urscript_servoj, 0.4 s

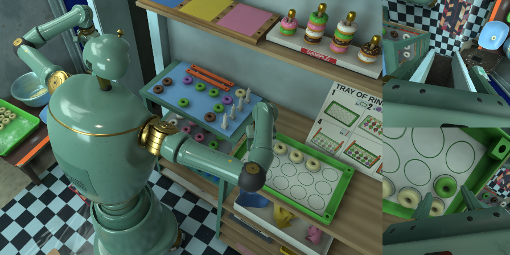R joints 68 90 -59 112 121 -104 17, 410 -473 46, 0 0 -100, -62 79 0, 64. L joints 141 84 -109 117 148 -130 80, 407 420 169, 0 0 -100, 1 100 0, 110. Torso joints 218. Base. Camera -355 -700 1105, 51 38 -77, 56 -83 -3
servoj([1.1910, 1.5733, -1.0225, 1.9569, 2.1182, -1.8220, 0.2927]) # right
rq_move(107) # right
servoj([2.4531, 1.4696, -1.9108, 2.0361, 2.5913, -2.2755, 1.3973]) # left
rq_move(0) # left
set_torso([0.218])
set_base([0.000, 0.000, 0.0000])

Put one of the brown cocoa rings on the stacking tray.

servoj([1.3133, 1.4058, -0.9369, 2.0517, 2.3176, -2.1547, 0.7125]) # right
rq_move(94) # right
set_base([0.000, 0.000, -0.0002])
